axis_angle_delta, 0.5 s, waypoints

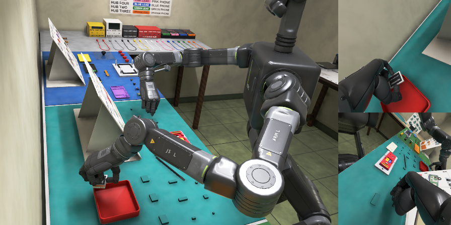R 446 -52 60, 0 -1 -100, -50 87 -1, 0, tips 21 44 80, 18 47 124, 6 44 75, -10 40 66, -23 38 60. L 514 401 54, 0 0 -100, -98 -19 0, 18, tips 17 -24 106, 17 -69 107, 7 -45 63, -10 -42 56, -22 -42 51. Base. Camera 306 993 634, 6 -88 -47, -99 -13 12

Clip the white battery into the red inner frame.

right position: 0.0 0.0 0.0; thumb: 0.0 0.1 0.0; index: 0.0 0.1 0.0; middle: 0.0 0.0 0.0; ring: 0.0 0.0 0.0; little: 0.0 0.0 0.0
left position: -8.3 -4.9 0.4; rotation: -0.01 0.00 -1.00 32.9; gripper: 0.2; thumb: 0.0 -0.3 -0.1; index: 0.0 0.4 -0.2; middle: 0.0 0.0 0.0; ring: 0.0 0.0 0.0; little: 0.1 0.1 0.1
base: 0.0 0.0 0.0
